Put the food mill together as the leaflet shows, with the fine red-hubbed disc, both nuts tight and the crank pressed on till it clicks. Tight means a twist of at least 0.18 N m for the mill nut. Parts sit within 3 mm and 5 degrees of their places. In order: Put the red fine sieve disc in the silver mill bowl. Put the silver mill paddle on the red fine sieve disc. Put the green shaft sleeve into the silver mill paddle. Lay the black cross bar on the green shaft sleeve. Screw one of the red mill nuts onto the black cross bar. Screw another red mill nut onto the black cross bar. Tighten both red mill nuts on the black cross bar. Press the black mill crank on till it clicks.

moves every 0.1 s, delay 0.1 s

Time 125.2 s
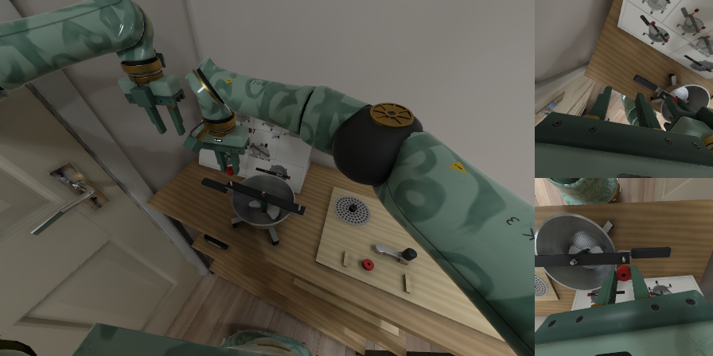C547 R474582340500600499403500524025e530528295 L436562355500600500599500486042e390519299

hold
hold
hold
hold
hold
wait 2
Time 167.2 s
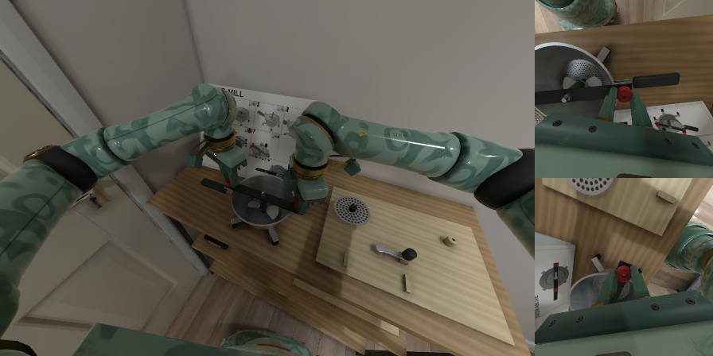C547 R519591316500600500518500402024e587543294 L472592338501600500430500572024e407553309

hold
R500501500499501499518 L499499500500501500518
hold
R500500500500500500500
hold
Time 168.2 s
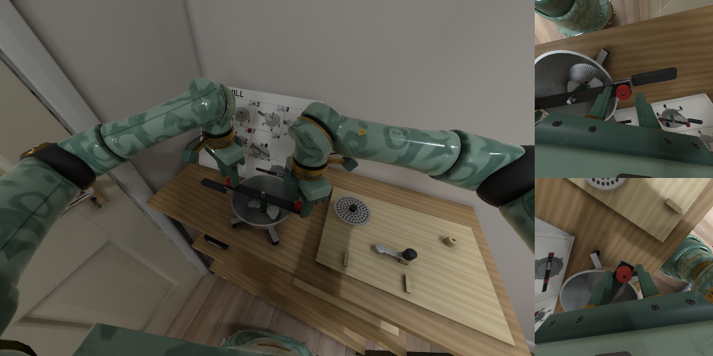C547 R519591316500600500541499409042e587541295 L472589338501600500433500574042e407551310

R500499499500455501500 L469464512500494500500
R499499500500455501500 L459472517500495500500
R500499500500455500500 L454476519499496500500
R500498500500458500500 L453476519500496501500
R500491500500473500500 L454477518500497501500
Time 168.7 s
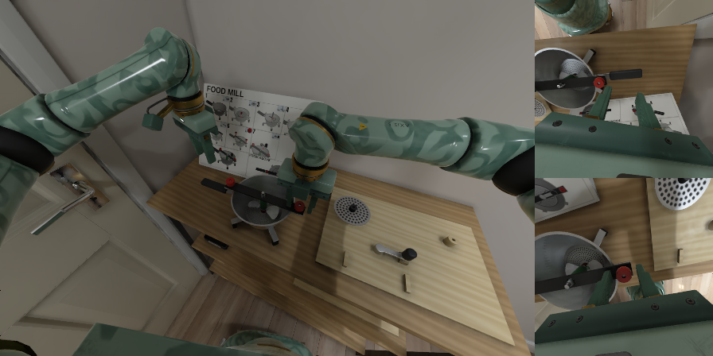C547 R519591316500600500595500468042e588535295 L455573345501600500426501567042e397539306

R502483499500489500500 L457478517500497501500
R509477497500492500500 L467483513
R518476494500488500500 L479489508500498500500
R524487492500484500500 L491494504
R527499491500483500500
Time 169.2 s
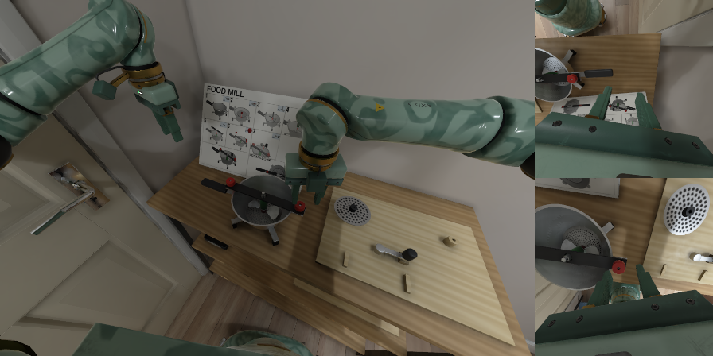C547 R523583315501600500600499500042e591527293 L436563353501600499423501564042e391533302

R528507491499482500500 L500500500
R529508491499481500500
R529510491500481500500
R528510491500481500500 L500499499
R528511490500481500500
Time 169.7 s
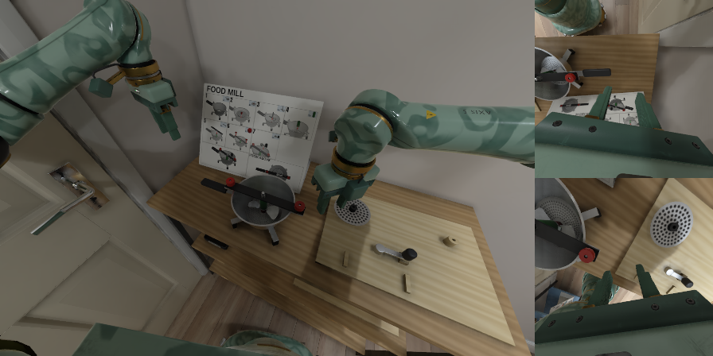C547 R537585311500600500594500533042e604526285 L435563353500600500423501564042e391533302

R528511491500481500500
R528512490500481500500
R528512491500481500500
R529512491500481500500
R529512491499481499500
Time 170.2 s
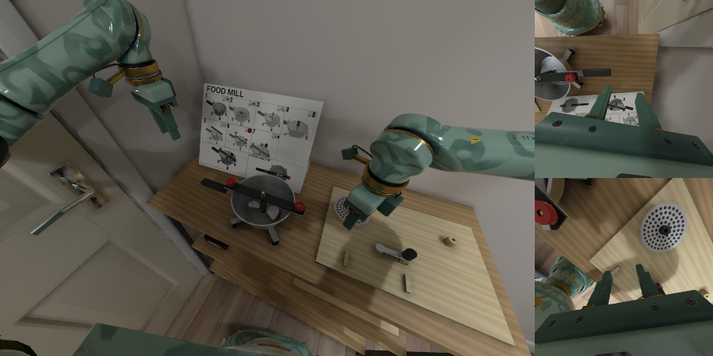C547 R552592306500600500577500564042e616528274 L435563353500600500423501564042e390533302

R528511491500481499500
R528511490500482500500
R528512491500482500500
R526512491500483500500
R519511494500487500500
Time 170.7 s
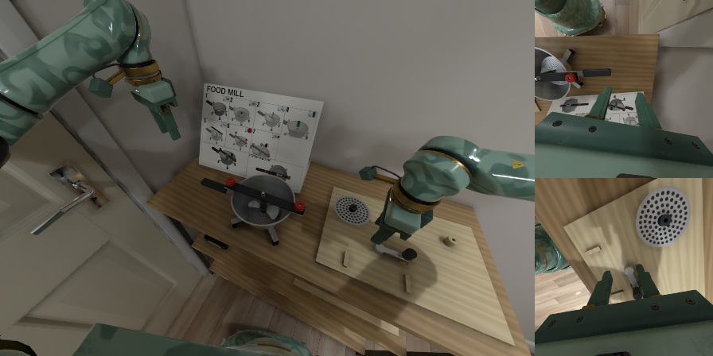C546 R567598302500600500552500586042e625530262 L435563353500600500423501564042e390533302

R511510496500492500500
R505507498
hold
hold
hold
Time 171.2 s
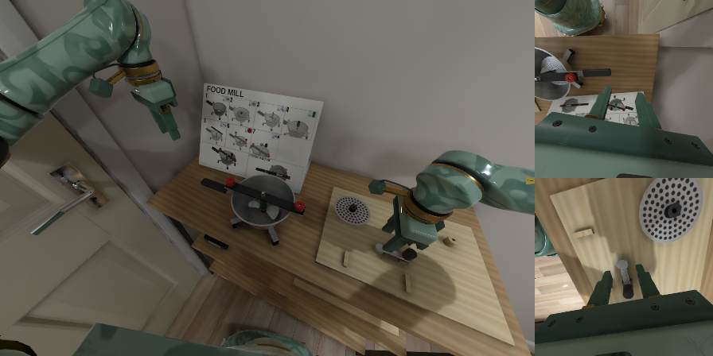C546 R572602300500600500540500592042e628531257 L435563353500600500423500564042e390533302

hold
R500506499
R500514498
R501524496499500499500
R501529496
R500524497500501500500
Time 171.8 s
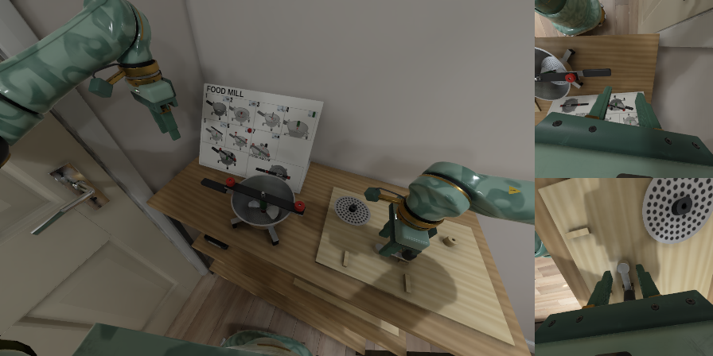C546 R573610299501600499540500592042e628534258 L435563353500600500423500564042e391533302

R500515499
R500507500
hold
hold
R500499499
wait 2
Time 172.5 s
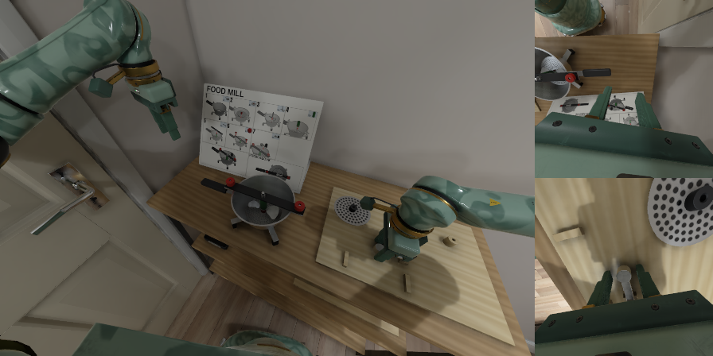C547 R573616299500600500541500591042e627537259 L435563353500600500423500564042e391533302

R500499500500500500460
R500499500500500500460
R500500499500500500470
R500500499
R499498499
R498491500
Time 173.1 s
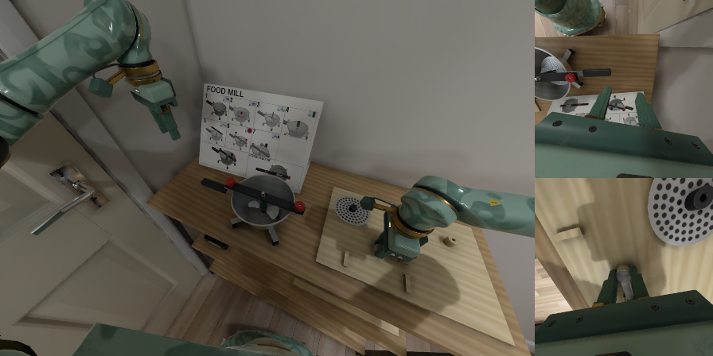C546 R573615299500600500541500591022e627537259 L435563353500600500423500564042e391533302

R495482502
R485471506
R473463510
R464461513
R459462514
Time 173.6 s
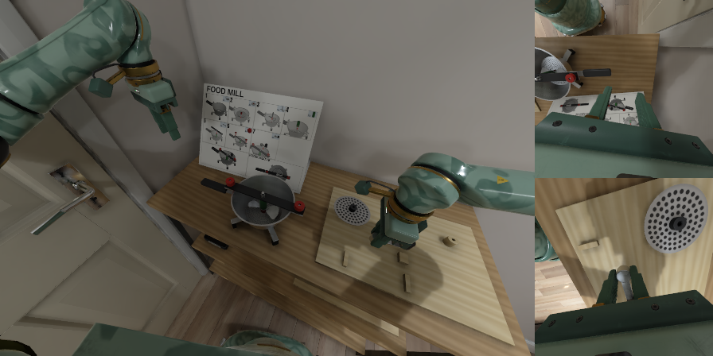C546 R565602302500600500541500591022e625533263 L435563353500600500423500564042e390533302

R457464515
R456465515
R454471516
R451478517
R448487518
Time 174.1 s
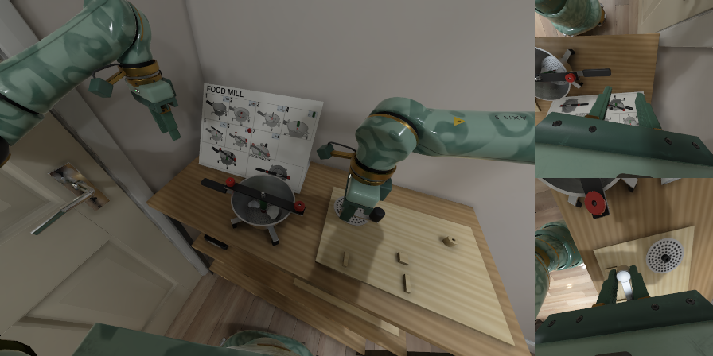C546 R542585310501600499541500591022e609524280 L435563353500600500423500564042e391533302

R446494518
R445498519
R446499519
R447500518
R451500517
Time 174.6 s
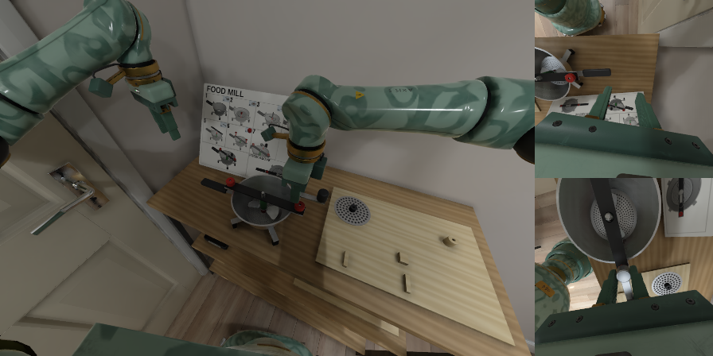C547 R514583320501600499540501591022e583522295 L435563353500600500423500564042e391533302

R462500514
R475500509
R489500505
hold
R501500500
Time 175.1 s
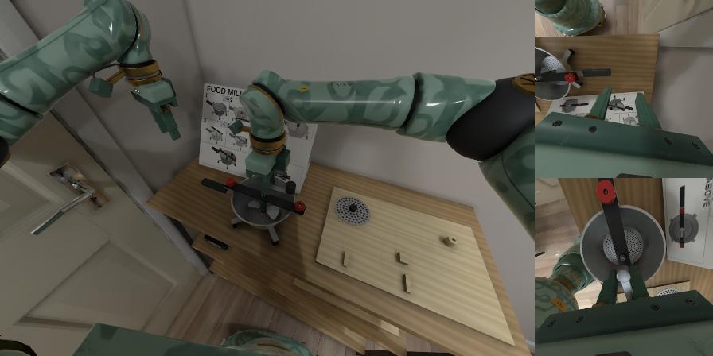C547 R499583325501600499540501591022e566523299 L435563353500600500423500564042e391533302

hold
hold
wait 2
R494503502501501500500
R489508505501502501500
R491512504
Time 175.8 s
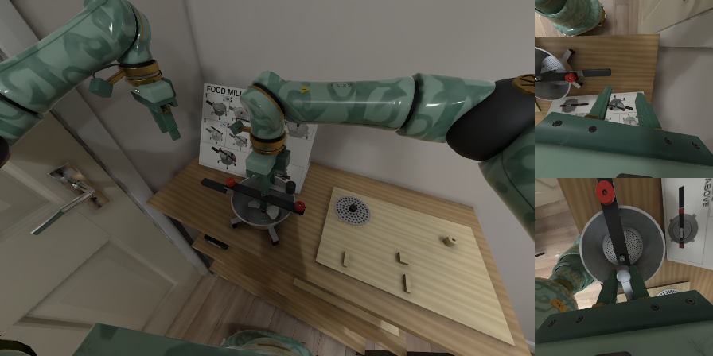C547 R498583325500600500541500591022e565523299 L435563353500600500423500564042e390533302

R496513501500501500500
R500512500500501500500
R500511499
R500510499
R500509499
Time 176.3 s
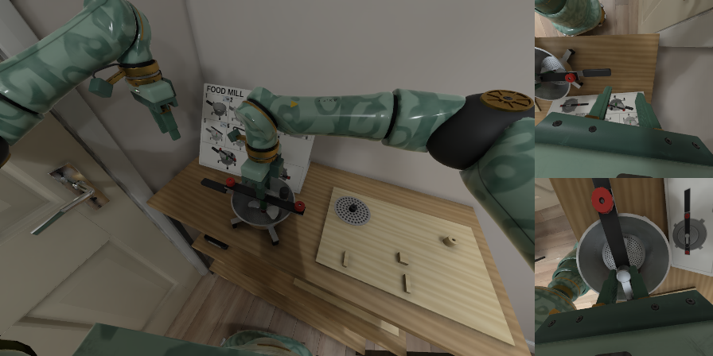C547 R496590327500600500543500590022e563527300 L435563353500600500423500564042e391533302

R500513500
R500516500
hold
R501515499
hold
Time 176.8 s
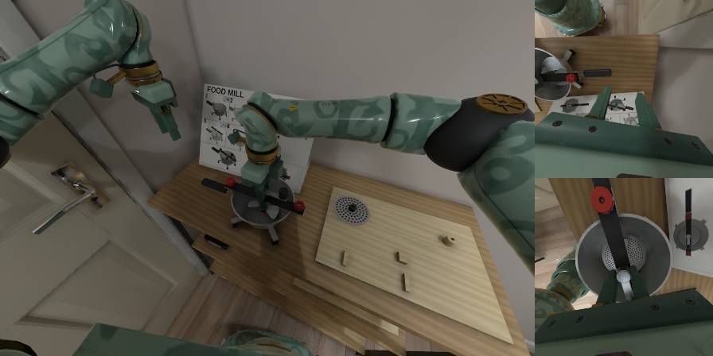C546 R496591327499600501543500590023e562528301 L435563354500600500423500564042e390533303

hold
hold
R501507499
R501503499
R501499499
R501495499
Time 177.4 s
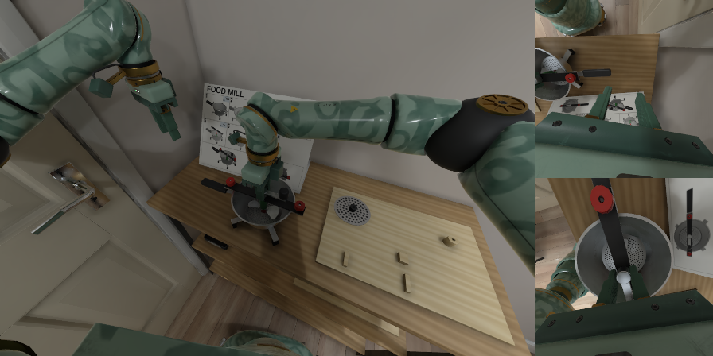C546 R496591327499600500543500590022e563528300 L435563353500600500423501564042e391533302

hold
R500496499
hold
hold
hold
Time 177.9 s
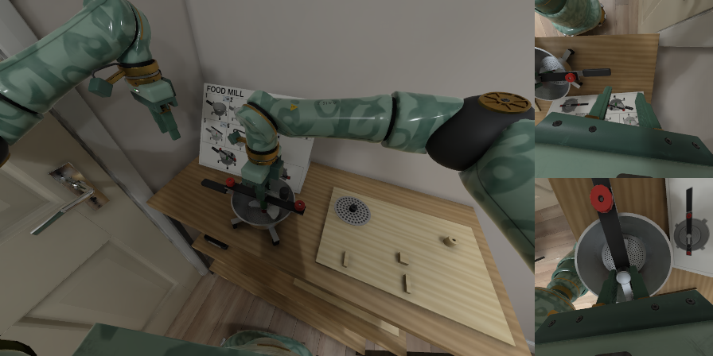C547 R496590326500600500543500590022e563527300 L435563353500600500423501564042e391533302

hold
hold
R500499500
R500501500500500500523
R500501499
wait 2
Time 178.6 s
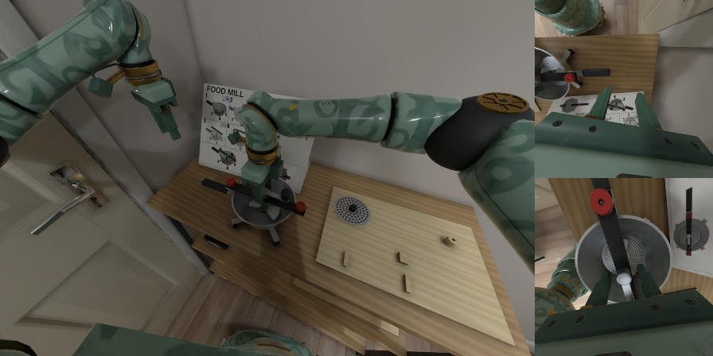C547 R496591327500600500543500590045e562528300 L435563353500600500423500564042e391533302

R500499500
R500493500
R500484499
R500470499
R501457498
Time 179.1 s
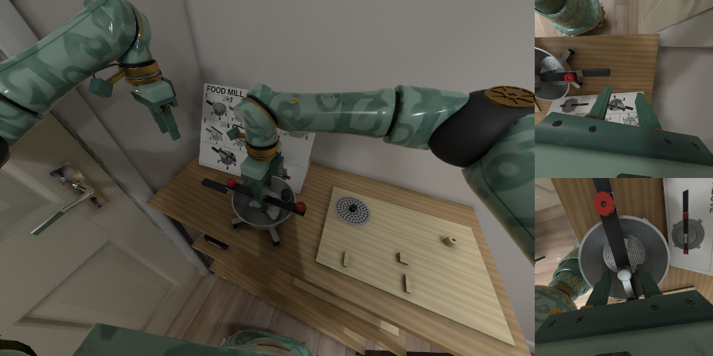C547 R496586326500600500543500590045e563526300 L435563353500600500423501564042e391533302

R507453493
R514456486
R525468476
R532481468
R536490464
